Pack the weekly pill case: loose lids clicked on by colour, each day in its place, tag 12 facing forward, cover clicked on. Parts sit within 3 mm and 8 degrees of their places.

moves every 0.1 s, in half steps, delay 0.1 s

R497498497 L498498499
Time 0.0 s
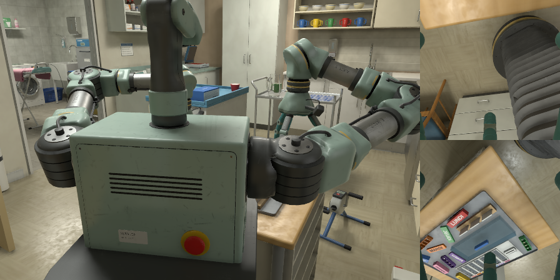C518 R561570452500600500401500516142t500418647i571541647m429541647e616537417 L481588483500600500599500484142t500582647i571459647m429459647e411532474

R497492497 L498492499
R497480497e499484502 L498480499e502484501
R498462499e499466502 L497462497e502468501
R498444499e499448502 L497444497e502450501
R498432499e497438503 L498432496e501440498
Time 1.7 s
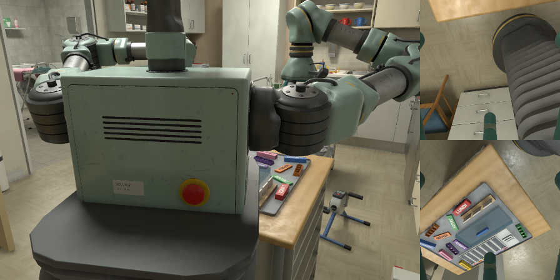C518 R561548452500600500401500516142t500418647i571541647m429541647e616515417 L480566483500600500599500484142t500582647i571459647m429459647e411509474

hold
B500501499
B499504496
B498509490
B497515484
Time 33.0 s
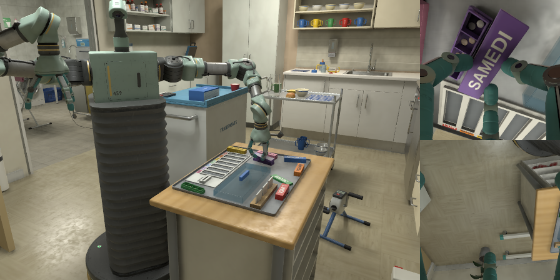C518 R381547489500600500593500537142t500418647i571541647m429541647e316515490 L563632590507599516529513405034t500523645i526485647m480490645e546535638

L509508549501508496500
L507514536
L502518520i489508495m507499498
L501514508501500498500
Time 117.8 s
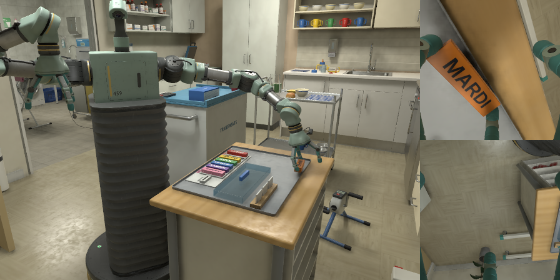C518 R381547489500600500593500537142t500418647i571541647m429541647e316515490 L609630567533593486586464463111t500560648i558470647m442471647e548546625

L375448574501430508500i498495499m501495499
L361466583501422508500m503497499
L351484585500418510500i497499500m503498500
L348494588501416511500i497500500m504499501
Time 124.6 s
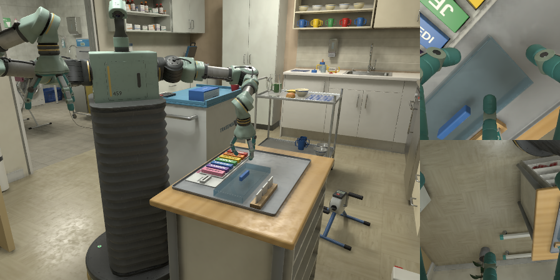C518 R381547489500600500593500537142t500418647i571541647m429541647e316515490 L544621570512598518567479571074t500551647i537479647m464479647e548543627

L524496365487520510500t500489500m503502500
L524496362487520510500t500498499i494503499m506503499
L526496364488520508500t500497500i498501500m502501500
L523498364488520508500t500498499i497501499m502501499
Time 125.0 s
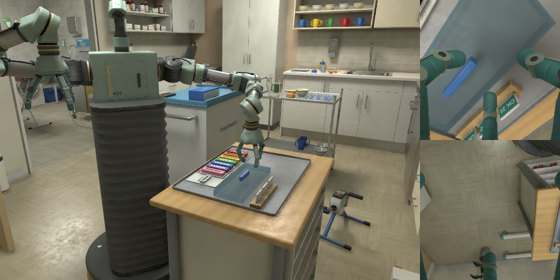C518 R381547489500600500593500537142t500418647i571541647m429541647e316515490 L548621547507599511576488564062t500542647i532481647m468481646e549549612

L524500365488520508500t500493499i495503499m505503499
L522504368487520510500t500499500i500500499m499500500
L523508377488518508500t500499501i502499501
L517508403489514507500t500500501i504498501m497498501
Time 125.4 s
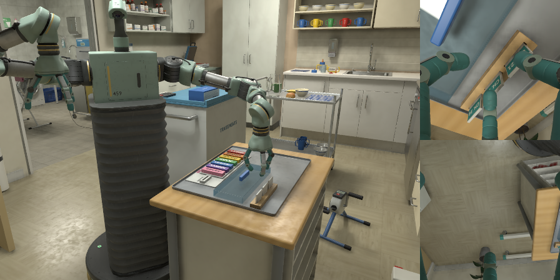C518 R381547489500600500593500537142t500418647i571541647m429541647e316515490 L552622524502600504583496556056t500538646i530483646m470483646e546554594

L511506432492510504500
L505504465m499499500
L501500486
hold
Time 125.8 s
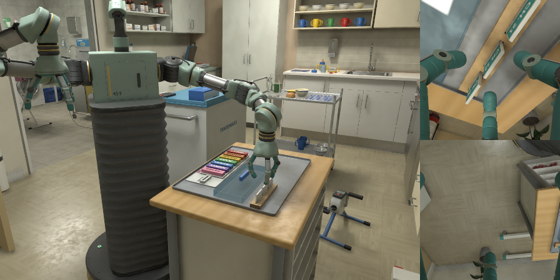C518 R380547489500600500593500537142t500418647i571541647m429541647e316515490 L554624513499600500586501551060t500538647i533481647m467481647e543556582

hold
hold
L500502500
L500506500t500495500i496502500m503502500
L504510498i495503500m504502500
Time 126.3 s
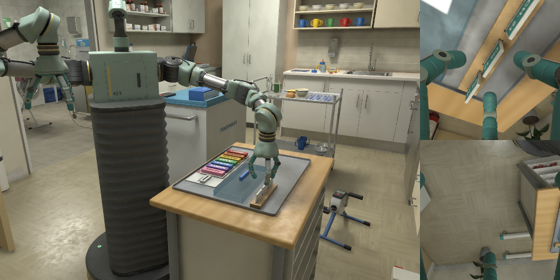C518 R380547489500600500593500537142t500418647i571541647m429541647e316515490 L554624512499600500586501551060t500538647i533481647m467481646e543556582

L505512497t500494500m504502500
L505516497500500497500t500494500i495503500m504502500
L504518498t500494500i495503500m504502500
L503526500t500494500m504502500
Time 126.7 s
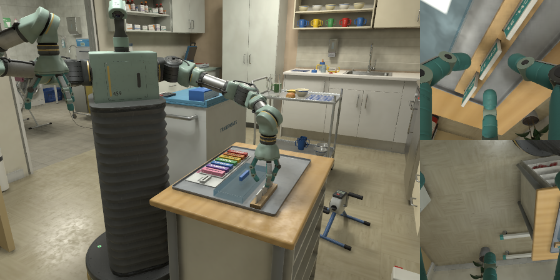C518 R380547489500600500593500537142t500418647i571541647m429541647e316515490 L555627511500600500586500551047t500530647i527484647m472483646e542557581

L500532500t500494500i495503500m504503500
L499530502t500494500i495503500m504503500
L499522502t500494500m504503500
Lt500494500i495503500m504502500
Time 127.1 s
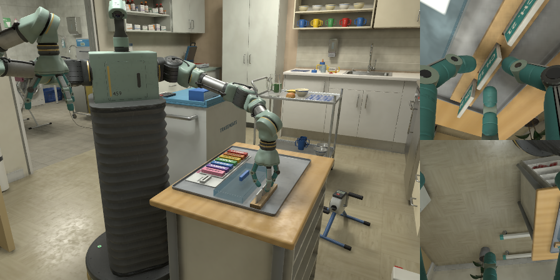C518 R380547489500600500593500537142t500418647i571541647m429541647e316515490 L555632511500600500586500551034t500523647i522487647m476486646e541560580

Lt500495500i495503500m504502500
Lt500495500i495503500m504502500
Lt500495500i495503500m504502500
Lt500495500i495503500m504502500
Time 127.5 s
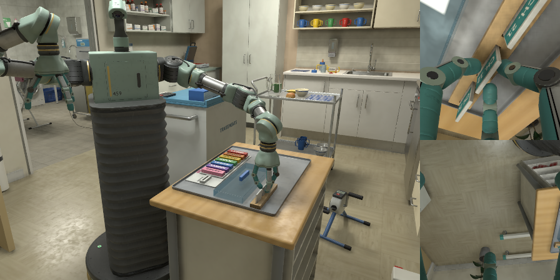C518 R380547489500600500593500537142t500418647i571541647m429541647e316515490 L556633511501600500586500551023t500516647i516490647m480489646e540561579

Lt500494500i495503500m504502500
Li495503500m504502500
Li495503500m504503500
Li499501499m504503500
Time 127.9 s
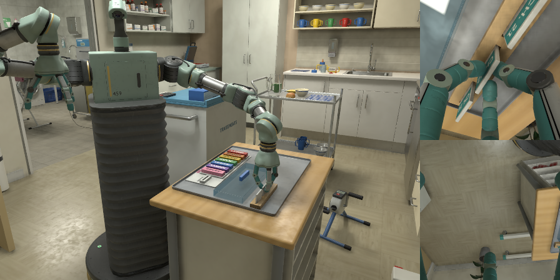C518 R380547489500600500593500537142t500418647i571541647m429541647e316515490 L556633511501600500586500551012t500511647i512493647m485491647e540561579

Lm504503500
Lm505502500
Lt500498499i497502499m501500499
L497492503t500490495i487507493m510505494
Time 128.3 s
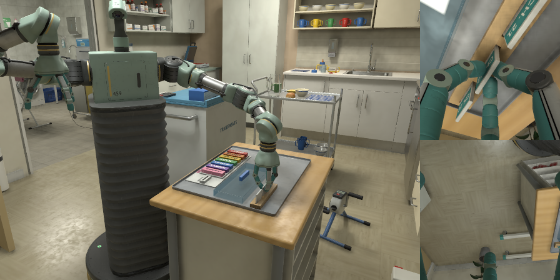C518 R380547489500600500593500537142t500418647i571541647m429541647e316515490 L556633511501600500586500551008t500510647i512493647m489494647e540561579

L497486503t500483490i478513486m518510487
L497478503t500481489i476515483m521512485
L499470502i476516482m517508489
L499464502t500484491m517509488
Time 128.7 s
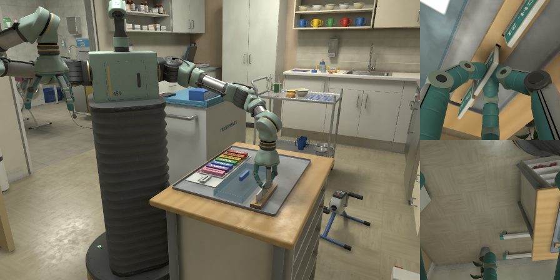C518 R380547489500600500593500537142t500418647i571541647m429541647e316515490 L555631511501600500586500551001t500507645i509493646m494498643e541560580

L496458502t500485491i478516484
L485448509i479515484m516507489
L471442517499500502500t500486492i480515486m515507490
L443442536i481514486m514506491
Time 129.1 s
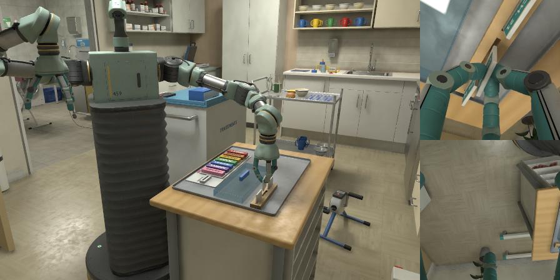C518 R381547489500600500593500537142t500418647i571541647m429541647e316515490 L554624512501600500586500551001t500507646i509493646m493498643e542557581

L414452552497500503500t500487492i482514486
L392470567496500502500t500487493i482514487
L380486572495500503500t500488493i483514487m513505492
L375504574495500503500
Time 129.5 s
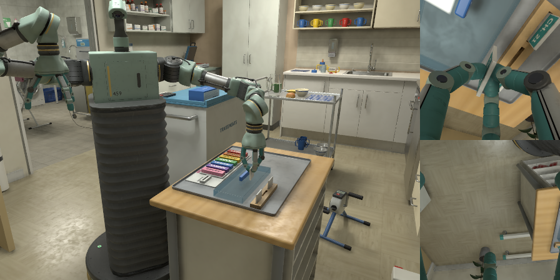C518 R380547489500600500593500537142t500418647i571541647m429541647e316515490 L541617520500600498586501551001t500507646i509493646m493498643e546554590

L374516576496500505500
L374528576496500505500i483514488m512505493
L374532576496500505500
L377536572496500505500
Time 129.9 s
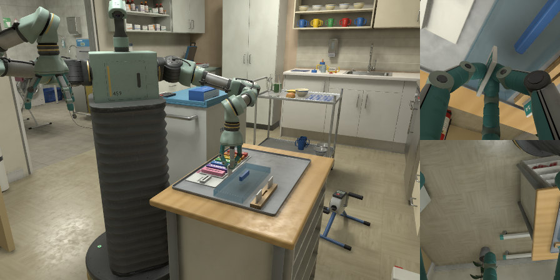C518 R380547489500600500593500537142t500418647i571541647m429541647e316515490 L521621532498600495586504551001t500507646i509493646m493498643e546556600

L385534569495500503500
L407528554t500489494i484513488m512504493
L434520539497500503500m511504493
L464510522
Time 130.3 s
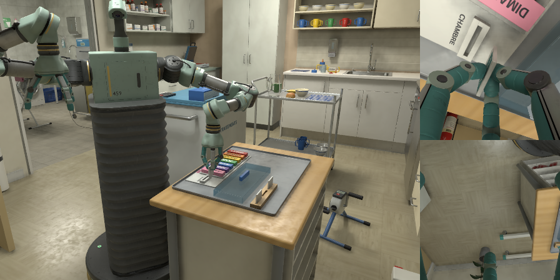C518 R380547489500600500593500537142t500418647i571541647m429541647e316515490 L503626542497600492586506551001t500507646i509493646m493498643e545562604

L484504510t500490494
hold
hold
Lt500488493i483514487m512504492
Lt500487493i482515486m514505491
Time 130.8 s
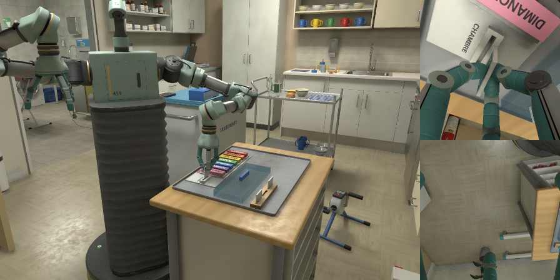C518 R380547489500600500593500537142t500418647i571541647m429541647e316515490 L500627544496600492586507551001t500508646i509493646m493498643e544564605

L499498502500504500500t500486492i481516485m515506490
L499502504502510504500m516506490
L498504506502518507500m515506490
L498506506502522510500
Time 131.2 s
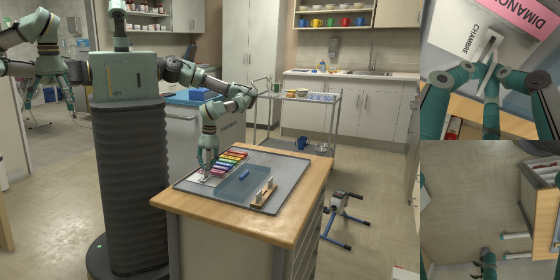C518 R380547489500600500593500537142t500418647i571541647m429541647e316515490 L500628544495600493587508548001t500507646i509494646m493499643e545564605

L496506505502520507500
L497508503
L497508503500506503500
L499508502
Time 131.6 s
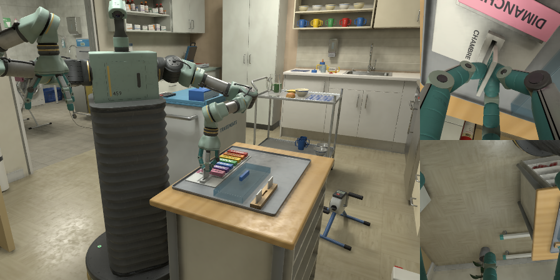C518 R380547489500600500593500537142t500418647i571541647m429541647e316515490 L499629545490599495591511539001t500507646i509494646m493499643e545563606

L497504503
L496502505
L495502506
L493502505
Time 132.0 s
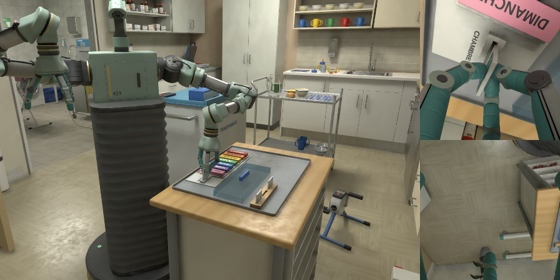C518 R380547489500600500593500537142t500418647i571541647m429541647e316515490 L499630545489599495591512539001t500507646i509494646m493499643e545564606

L495502506
L499500507
L502502507503500497500
L503502503507500495500
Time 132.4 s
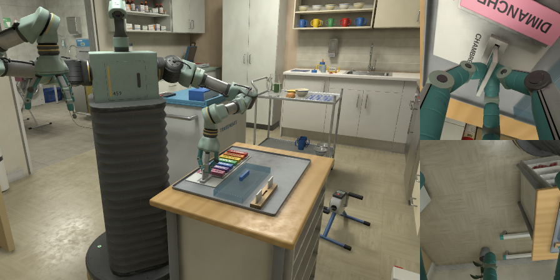C518 R380547489500600500593500537142t500418647i571541647m429541647e316515490 L499631546489599495591512539001t500507646i509494646m493499643e544564606

L500506497511500493500
L497508495512500494500i481517484
L497510495511500493500
L497512497
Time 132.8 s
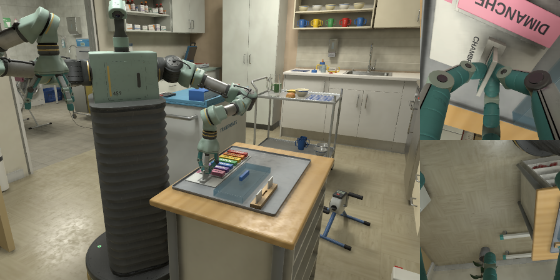C518 R380547489500600500593500537142t500418647i571541647m429541647e316515490 L499632545493600501592507539001t500507646i509494646m493499643e544565603

hold
L499504502
hold
Li480517484m516506490
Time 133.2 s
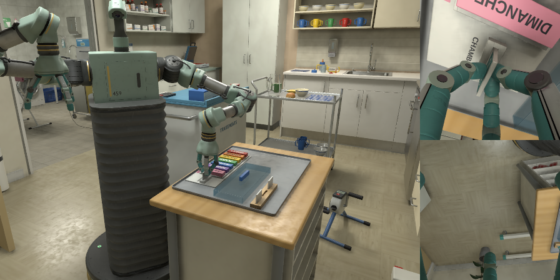C518 R380547489500600500593500537142t500418647i571541647m429541647e316515490 L499633545494600502592504539001t500507646i509494646m493499643e543566600

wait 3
Lt500493496i489509493m508503495
Lt500499500i499500500m501500500
Lt500502500i501499500m499499500
Lt500503500i502499500m498499500
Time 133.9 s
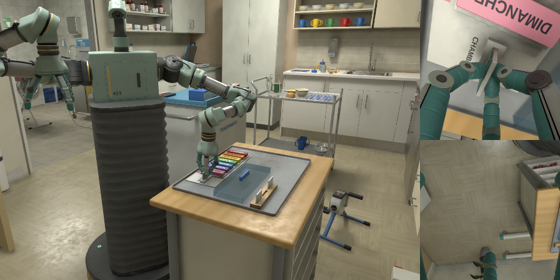C518 R380547489500600500593500537142t500418647i571541647m429541647e316515490 L499633545494600503592504539003t500508646i510493647m492498643e543566600

Lt500504500i503499500m497498500
Lt500509500i507497499m492494501
Lt500510500i509496499m488491502
L499498502t500509501i506498500m491493503
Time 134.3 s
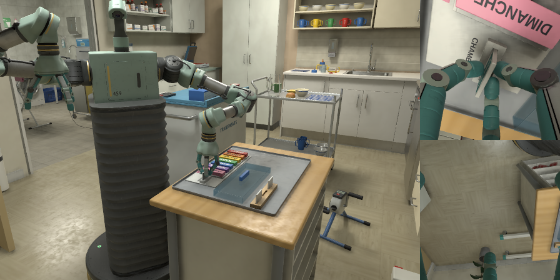C518 R380547489500600500593500537142t500418647i571541647m429541647e316515490 L499634545494600503592504539014t500515646i514491646m488495644e543567600

Lt500505500m496496502
hold
Lt500501500
hold
L499490502
L499478502m499499500
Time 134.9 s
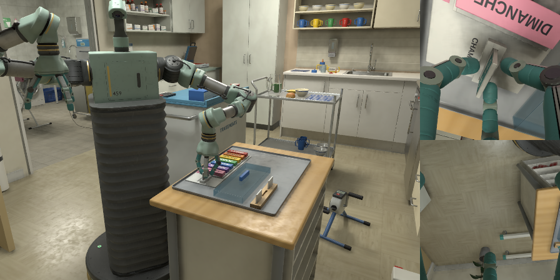C518 R380547489500600500593500537142t500418647i571541647m429541647e316515490 L499634545494600503592504539027t500522647i519489647m482490646e543567600

L502462501
L504448501500502500500
L517446501500512500500t500508500i508496500m492496500
L541452500498528499500t500511500i510494500m491495500
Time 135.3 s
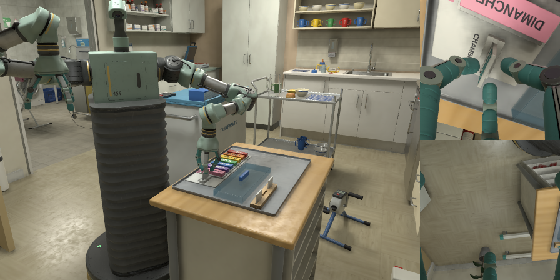C518 R380547489500600500593500537142t500418647i571541647m429541647e316515490 L499628545494600502592504539028t500522647i519489647m481489646e544564600

L568466501498546499500i509495500
L595482500497564497500
L614492500497574497500
L621498500495580496500
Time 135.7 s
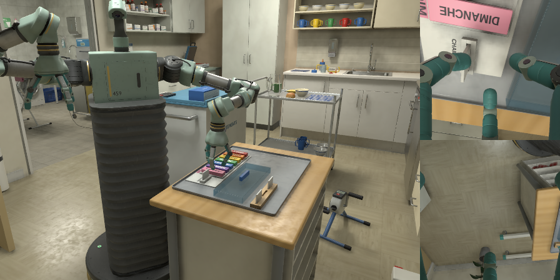C518 R380547489500600500593500537142t500418647i571541647m429541647e316515490 L511623545496600503599504513049t500533647i528484647m472484646e547557604

L622500499495582496500
L618504501495580496500
L602506501495570496500
L578506502495552496500
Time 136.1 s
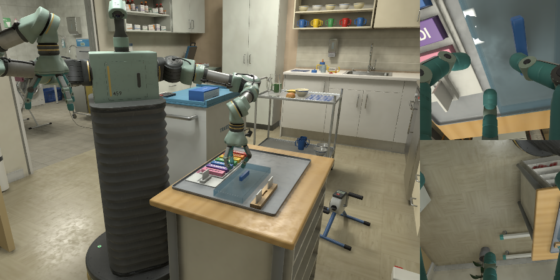C518 R381547489500600500593500537142t500418647i571541647m429541647e316515490 L531624544498600502595502468050t500533647i529484647m472484646e548551610

L548504501497534497500
hold
hold
hold
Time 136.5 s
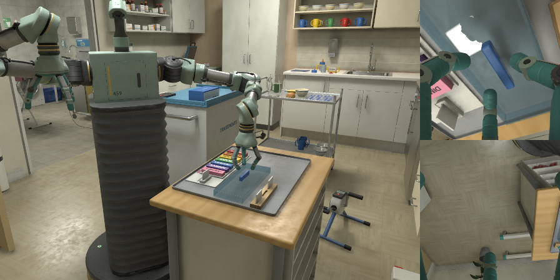C518 R381547489500600500593500537142t500418647i571541647m429541647e316515490 L539625544499600500587501451050t500533647i529484647m472484646e549549612

hold
L492502491
L485508483
L484516479498500499500
L487520484t500496500i496502500m503501500
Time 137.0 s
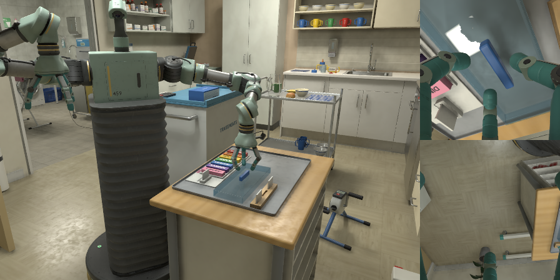C518 R381547489500600500593500537142t500418647i571541647m429541647e316515490 L538625543500600500587501451050t500533647i529484647m472484646e549550611

L492530491t500488500i489506500m510505500
L495534496t500488500e497512485
L497532500t500488500i489506500m510506500
L499522502t500495500m510506500
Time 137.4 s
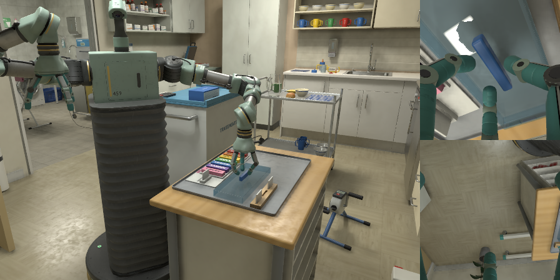C518 R381547489500600500593500537142t500418647i571541647m429541647e316515490 L537630541500600500587500451033t500524647i521488647m478487646e548552608

L499512502t500495500i495503500m504503500
Lt500500499i496503500m504503500
Lt500494498i494504497m505503497
Lt500484492i482511488m517510489
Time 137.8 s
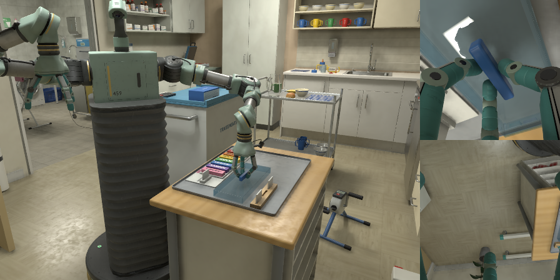C518 R381547489500600500593500537142t500418647i571541647m429541647e316515490 L537633540500600500587500451019t500519647i515491647m486491647e548553607

Lt500475486i473516479m527516480
Lt500473484i474517478m525517479
Li480517483m519517483
Lm518517484
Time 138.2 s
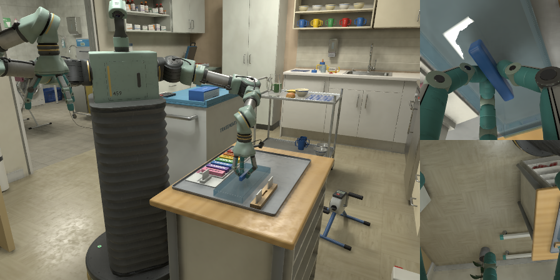C518 R381547489500600500593500537142t500418647i571541647m429541647e316515490 L537634541500600500587500451008t500517646i506493643m494493643e548553607

Li482518484
Lm517518484
L499492502
L499486502
L499476502i483519484m516519485
L499462502
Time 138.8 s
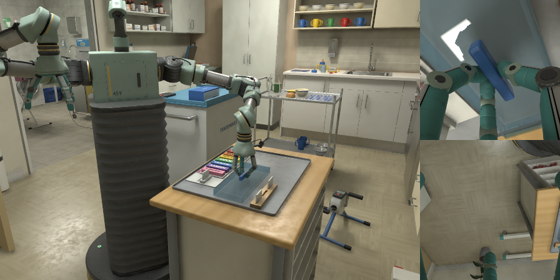C518 R381547489500600500593500537142t500418647i571541647m429541647e316515490 L537633541500600500587500451008t500517646i506493643m494493643e548553607

L497448510
L494434523i484519485
L488428550
L483428571502498501500t500473484i485519485m515519485
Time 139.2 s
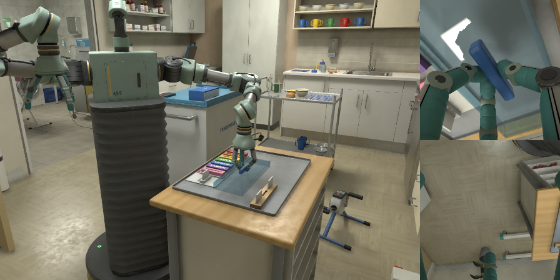C518 R381547489500600500593500537142t500418647i571541647m429541647e316515490 L537625543500600500587500451007t500517646i506493643m494493643e549550610

L476444594
L471462603
L466480609502500501500i486520485m514520485
L463490612
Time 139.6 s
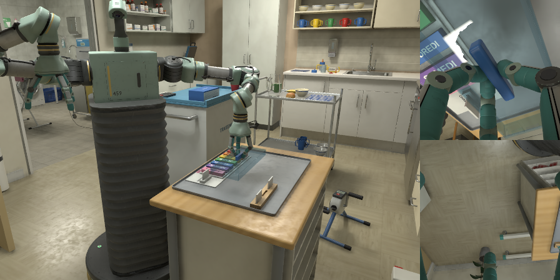C518 R381547489500600500593500537142t500418647i571541647m429541647e316515490 L533617557500600500587500451007t500517646i506493643m494493643e549542622

L458494615504500501500t500473483i487520486m513520486
L455496616
L452498610
L455502600t500472483i488520487m512520487
